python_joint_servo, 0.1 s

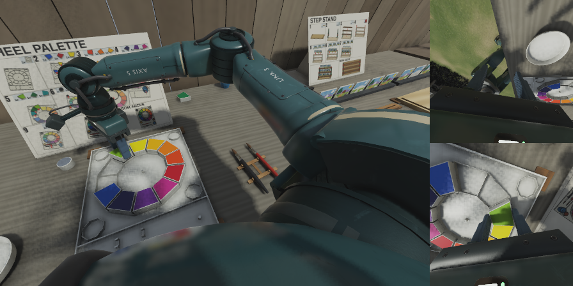R joints 99 17 -99 81 -78 82 -41, 501 -32 38, -1 7 -100, 97 23 0, 46. L joints 144 78 -125 117 -51 108 91, 286 326 156, -32 -20 -93, 73 -68 -10, 58. Torso joints 271. Base. Head -39 46. Camera 92 -51 380, 54 -44 -72, -63 -78 0
right.servo_j([1.723, 0.302, -1.730, 1.414, -1.365, 1.429, -0.717])
right.gripper.move(0.046)
left.servo_j([2.512, 1.361, -2.187, 2.034, -0.893, 1.890, 1.584])
left.gripper.move(0.058)
torso.move(0.271)
base.move(0.000, 0.000, 0.000)
head.move(-0.681, 0.799)

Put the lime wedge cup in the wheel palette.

right.servo_j([1.718, 0.302, -1.732, 1.415, -1.370, 1.424, -0.717])
right.gripper.move(0.043)
head.move(-0.679, 0.798)
